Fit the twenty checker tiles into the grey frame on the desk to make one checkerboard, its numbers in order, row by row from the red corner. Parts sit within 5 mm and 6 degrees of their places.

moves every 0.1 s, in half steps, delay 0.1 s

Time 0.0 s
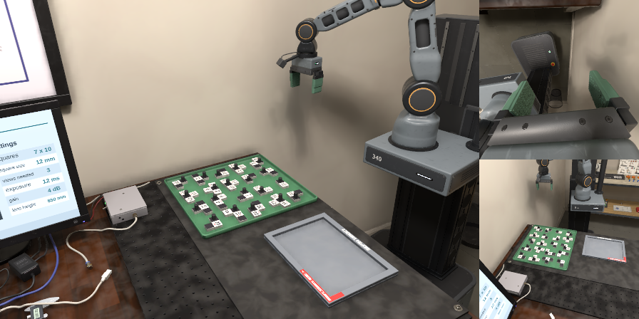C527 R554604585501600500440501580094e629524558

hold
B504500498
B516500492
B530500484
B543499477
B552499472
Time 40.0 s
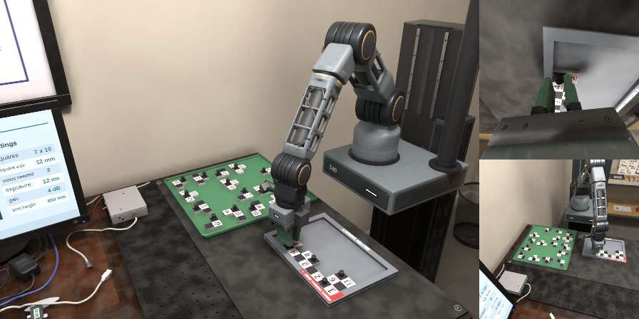C527 R525657447500600501572500569019e565546490

R480472525500502500500
R464476543500504500500
R449484560500506500500
R438490575500506500500
R431494585500506500500
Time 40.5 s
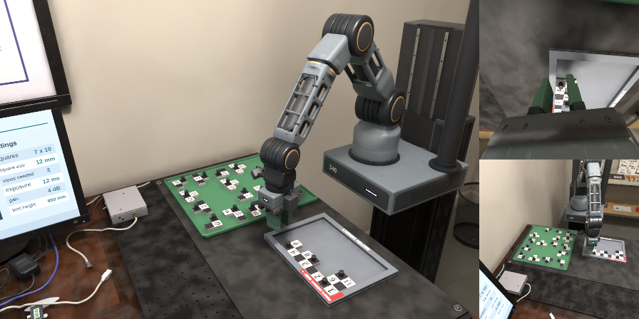C527 R518652456500600501574500567026e564543497

R426498589500506500500
R428500588500506500500
R433504584500506500500
R438508575501506502500
R449512560501504502500
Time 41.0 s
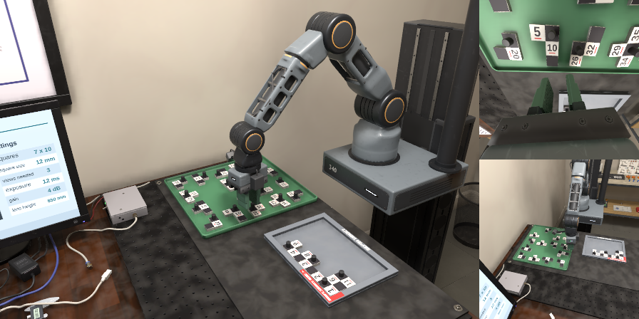C527 R499651480500600500578500563026e555543508

R464514543500504500500
R478520526
R489522511
R497516503
R498508501
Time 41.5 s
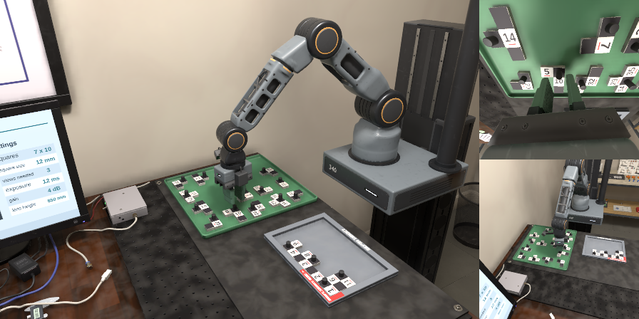C527 R491656491500600500580500560026e549547512

R500504500
hold
hold
hold
R500514500
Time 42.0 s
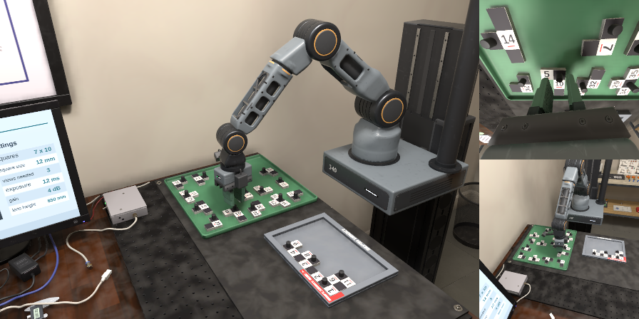C527 R491657491500600500580500560026e548548512

R500528500500500500474
R499528498
R499520498
R500510500
hold
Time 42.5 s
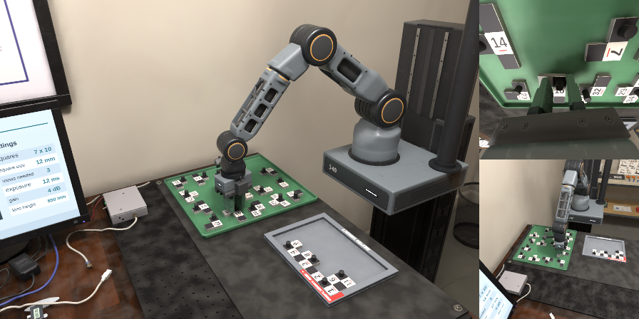C527 R491663490500600500580500560022e546551511

hold
hold
hold
hold
R500486500
R500470500
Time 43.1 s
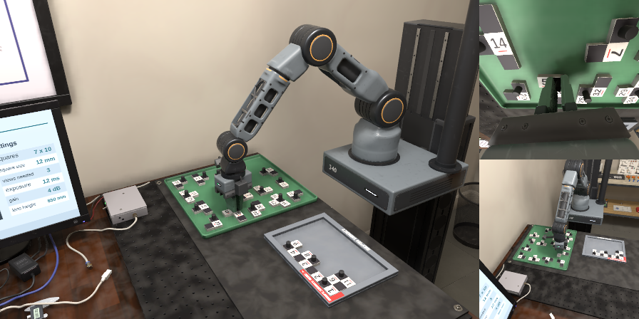C527 R491663491500600500580500560011e546551511

R500456500
R502450499500498500500
R508456494500488500500
R514464486500474500500
R524476473502456499500
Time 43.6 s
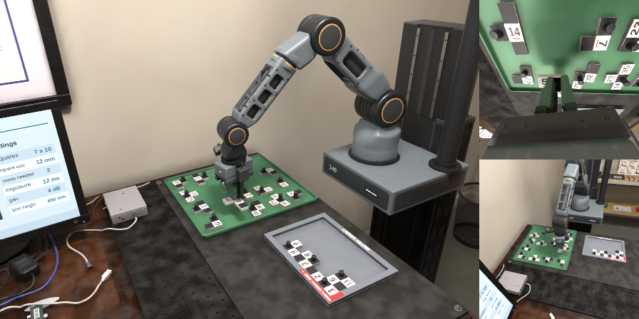C527 R492651490500600500576500566011e551545512

R534484462502440499500
R544490454500434500500
R548494448500434500500
R549498445500434500500
R549500445500434500500
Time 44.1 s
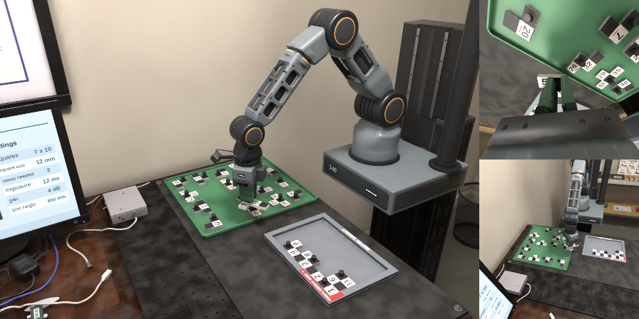C527 R502648477500600500527500596011e558541508

R550500447500434500500
R550500447500432500500
R546504449500434500500
R542508455499436498500
R535512464499442498500
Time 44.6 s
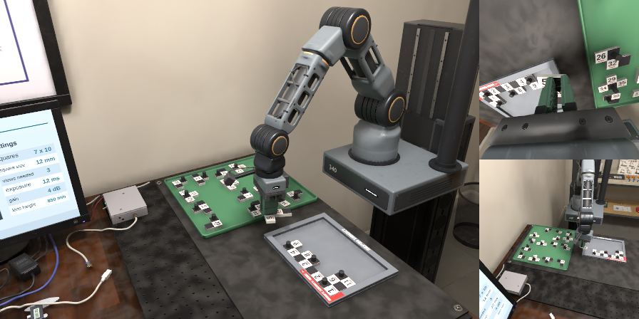C527 R515648463499600500464500593011e564540502

R525516472500452500500
R515520483500470500500
R506524493500486500500
R501532497
R499536498
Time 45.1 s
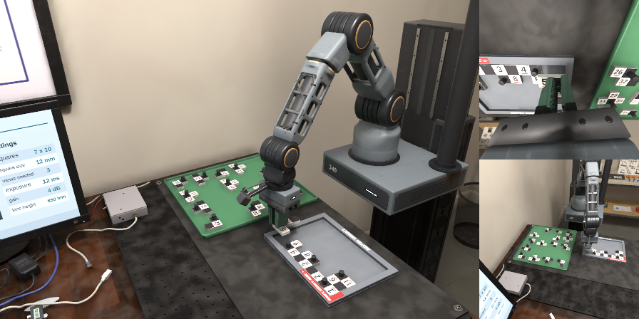C527 R520655457500600500437500578011e563543496

R500526500
R501512502
R501504502
hold
hold
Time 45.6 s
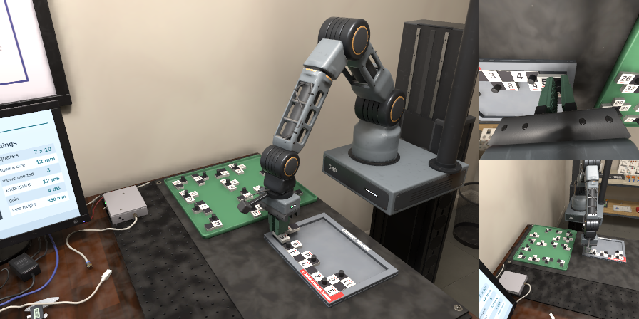C527 R520659457500600500437500578011e562545495

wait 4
R500502500
R501506502499502498500
R501510502
R498514501
R497514499
R497510499502500499514
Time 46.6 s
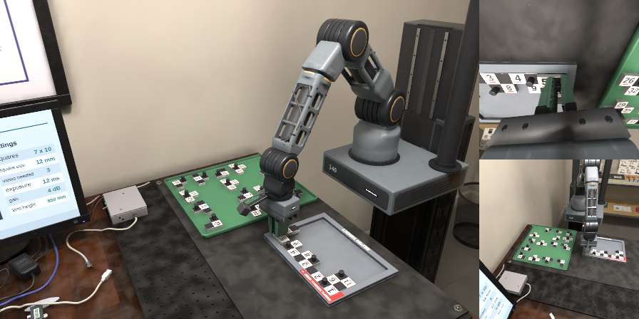C527 R520661458501600500438501578011e561546494

R498506501502500499508
hold
hold
hold
hold
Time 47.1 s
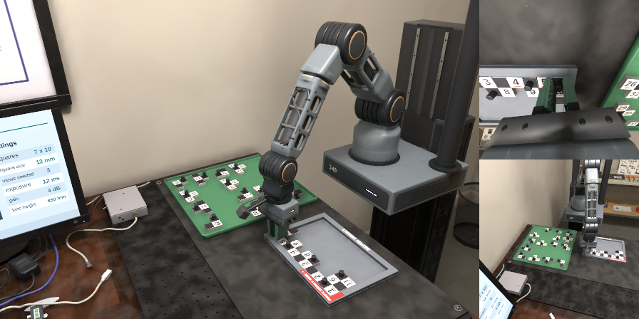C527 R519663458501600500438500578019e560547494

hold
hold
R500486500
R500472500
R500472500
R499478503500502500507
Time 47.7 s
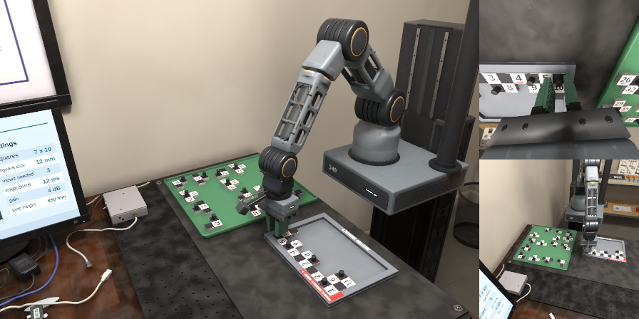C527 R519659458501600500438500578019e561546495

R495474515500512500500
R488472533500526500500
R476476557500542500500
R468484580500554500500
R461490600500562500500
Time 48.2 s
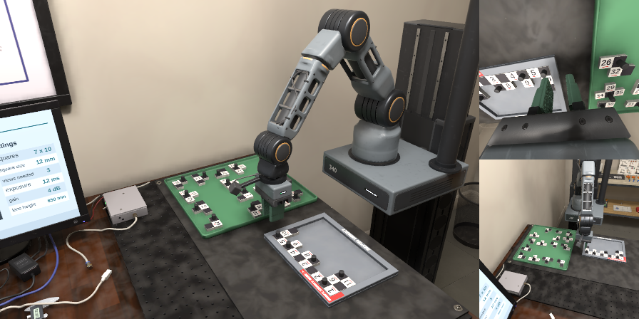C527 R515652470501600500464500593026e562540503

R455494611500562500500
R453498617500562500500
R453500617501562502500
R457504611503562501500
R459508601502560499500
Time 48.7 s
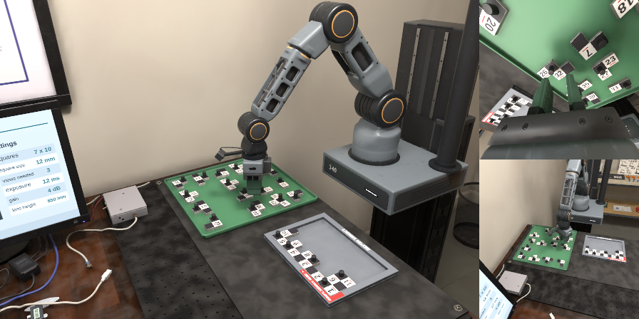C527 R505651498500600499517501599026e559538515

R466512581500554500500
R477516559501544502500
R486520534503526501500
R492522516502512499500
R496518506500504500500
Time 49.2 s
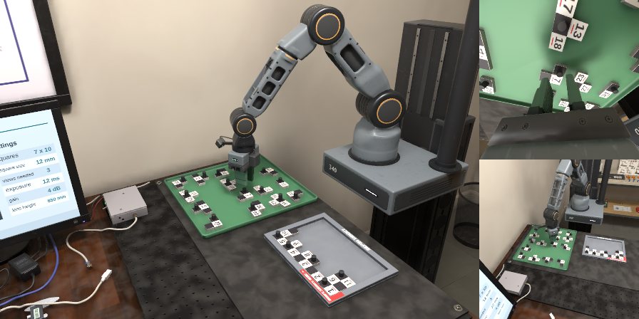C527 R498656515500600500554500584026e553540523

R498510501
hold
hold
hold
R502514499
R502528499500500500474
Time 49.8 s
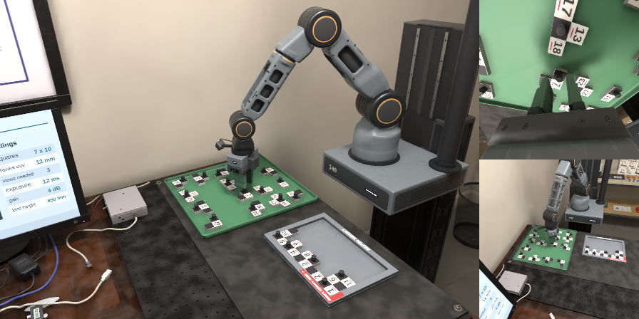C527 R498657515500600500554500584026e552542523

R499528498
R500518500
R500510500
hold
R500500500
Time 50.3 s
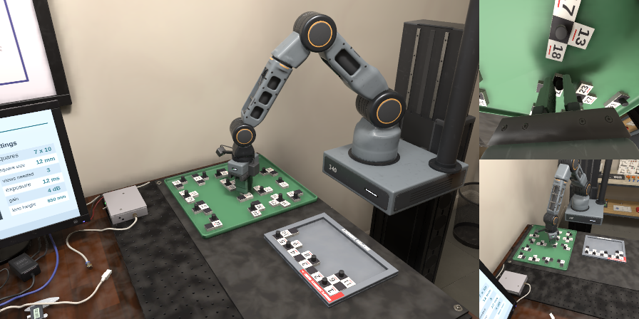C527 R498663515500600500554500584012e548545523

hold
hold
R500486500
R500472500
R500458500
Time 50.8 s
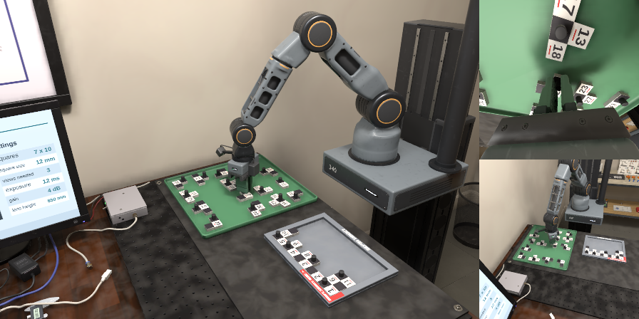C527 R498661515500600500554500584011e550543523

R502452499500498500500
R506456489500486500500
R512466478500472500500
R521476461500452500500
R527484446500436500500
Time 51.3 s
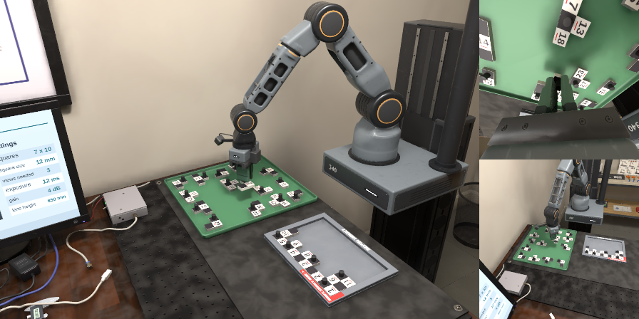C527 R500650511500600500541500591011e558537522

R535490432502430499500
R541494425500428500500
R544498422500428500500
R543500420500428500500
R541500421500430500500
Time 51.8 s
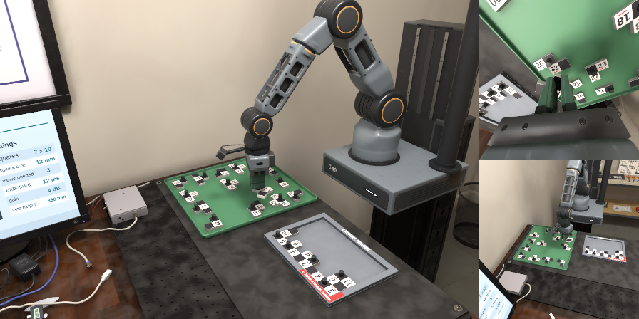C527 R509648494500600500481500598011e562536515

R542500422500430500500
R542500422500428500500
R541500421499428498500
R541500421499430498500
R544500422500430500500
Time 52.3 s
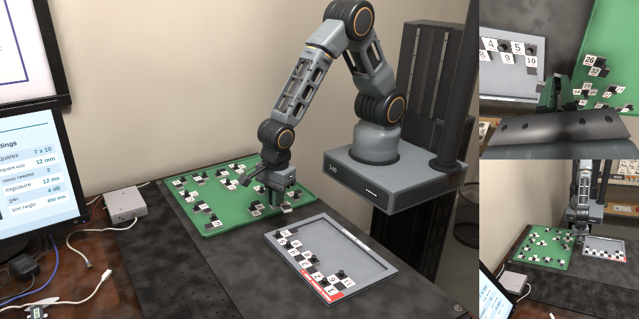C527 R520648472500600501423499564011e567536506

R544500422498430501500
R542500422500428500500
R541498421500428500500
R542500422499430498500
R544500422499428498500
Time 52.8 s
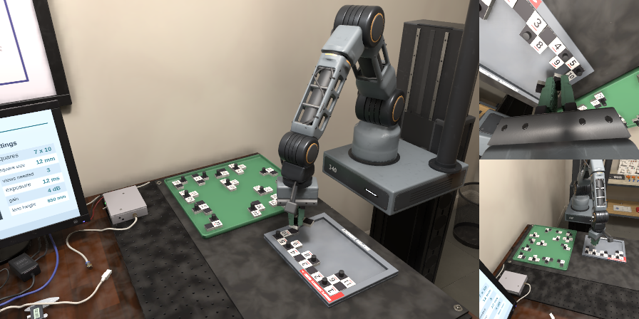C527 R531648450499600501400499500011e571539496

R542500422500430500500
R539502426498430501500
R535508434498430501500
R528512447500438500500
R521516461500450500500
